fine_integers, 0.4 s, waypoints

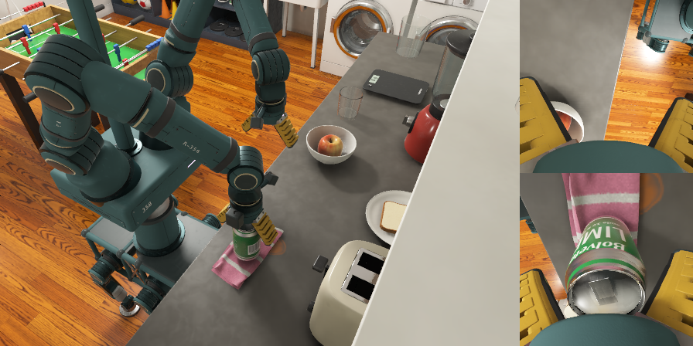R 508 -112 94, 0 -1 -100, 100 -1 0, 85. L 443 106 186, 0 0 -100, -100 1 0, 87. Camera 794 -549 800, -35 61 -71, 87 50 0
50772,-11201,9369,22326,22077,-104,8486,44346,10644,18638,-22030,22343,-43,8714

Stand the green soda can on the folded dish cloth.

50764,-11222,10529,22518,22021,-63,8720,44337,10593,18668,-22085,22402,-35,8720
